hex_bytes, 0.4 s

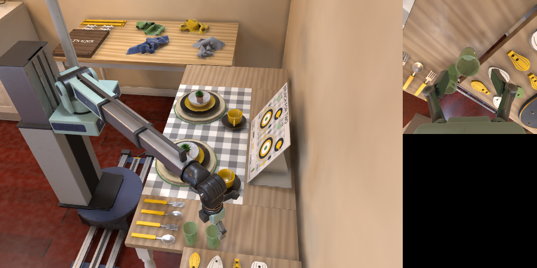R -3 1052 640, 1 100 1, 59 0 -81, 82. Camera 1181, -3 68 73, 100 4 0

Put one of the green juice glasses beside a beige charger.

8047DD8E3800800800251
